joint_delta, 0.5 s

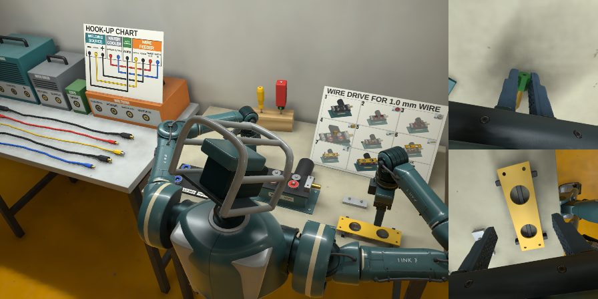R joints 115 79 -96 121 -76 103 -46, 347 -345 116, 0 0 -100, -100 2 0, 77. L joints 99 26 -105 71 -79 83 -21, 563 153 17, 0 1 -100, 91 41 0, 15. Torso joints 294. Base. Camera -533 -292 1045, 69 35 -63, 39 -92 -8

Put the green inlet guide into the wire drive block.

R499500499501499499500500 L557548507614525528483493 T501 B500500500
